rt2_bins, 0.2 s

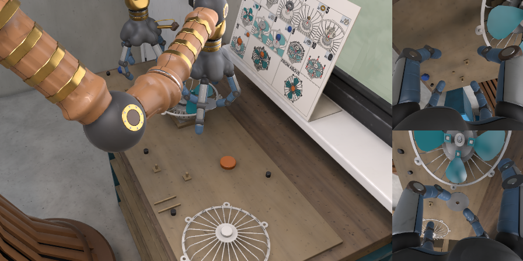R 644 -90 150, -1 -1 -100, 79 -61 0, 48, tips 0 -34 165, 121 0 174, 0 33 165, -120 0 175. L 563 223 120, 2 1 -100, 40 -91 0, 119, tips 0 74 179, 64 0 179, 0 -64 179, -66 0 179. Base. Camera 230 -881 819, 33 68 -65, 90 -43 0

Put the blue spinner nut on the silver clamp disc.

0 123 173 130 129 128 118 212 128 128 128 128 128 128 128 128 128 128 128 128 122 155 119 128 128 144 124 128 123 128 122 128 128 128 134 128 133 128 128 128 128 128
